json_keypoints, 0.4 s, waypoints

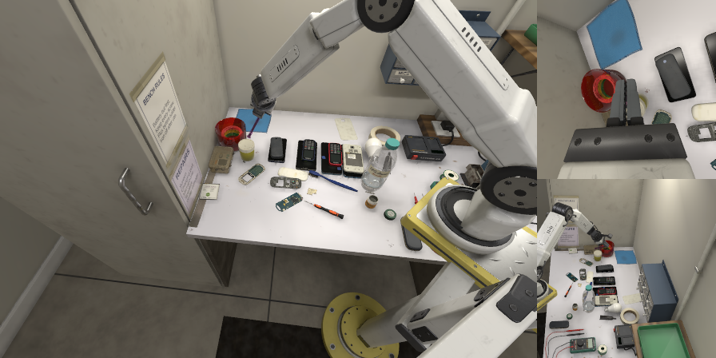R 710 25 175, 52 -36 -78, -82 -48 -32, 1. Camera 168 433 679, 48 -38 -79, -62 -78 0
{"arm": {"points": [648.1, 68.3, 268.4, 718.7, 30.3, 178.6, 701.2, 20.0, 171.7]}}

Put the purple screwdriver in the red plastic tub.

{"arm": {"points": [731.1, 107.6, 234.0, 827.3, 58.3, 180.9, 814.9, 43.4, 176.1]}}
